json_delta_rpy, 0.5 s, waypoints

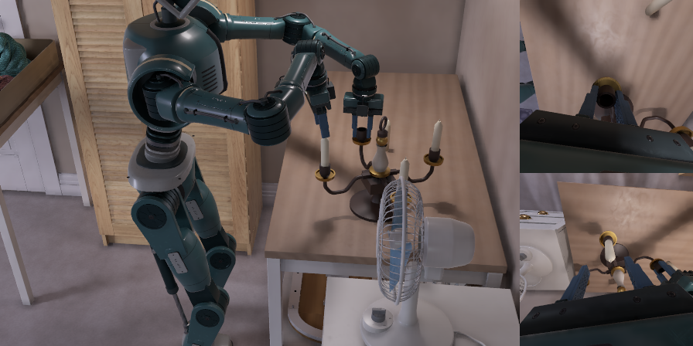R 422 -107 1111, 17 3 -99, -21 98 0, 64. L 542 99 976, 0 0 -100, 99 -14 0, 30. Base. Camera 398 -1610 1940, -8 84 -54, 100 7 -3

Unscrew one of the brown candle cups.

{"right": {"position": {"x": 0.1, "y": -0.2, "z": -0.1}, "rotation": {"roll": 0.0, "pitch": 0.0, "yaw": 0.1}}, "left": {"position": {"x": 0.5, "y": -0.4, "z": -0.9}, "rotation": {"roll": 0.1, "pitch": 0.3, "yaw": 58.5}, "grip": 0.24}, "base": {"forward": 0.1, "left": 0.1, "turn_left": 0.0}}
